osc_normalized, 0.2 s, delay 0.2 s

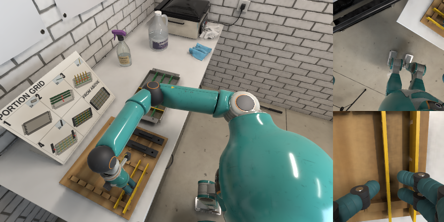R 494 25 53, -8 3 -100, -95 30 9, 21, tips 0 -19 146, 12 18 147, -12 18 147. L 367 236 356, 0 0 -100, 19 -98 0, 126, tips 0 75 145, 12 -74 147, -12 -74 147. Base. Camera 332 183 730, 5 -62 -79, -99 -10 2

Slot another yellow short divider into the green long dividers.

[0.000, 0.001, -0.022, 0.000, 0.000, 0.000, 0.67, 0.000, 0.000, 0.000, 0.000, 0.000, 0.000, 0.000, 0.000, 0.000, 0.000, 0.000, 0.000, 0.000, 0.000, 0.000, -1.00, 0.000, 0.000, 0.000, 0.000, 0.000, 0.000, 0.000, 0.000, 0.000, 0.000, 0.000, 0.000]
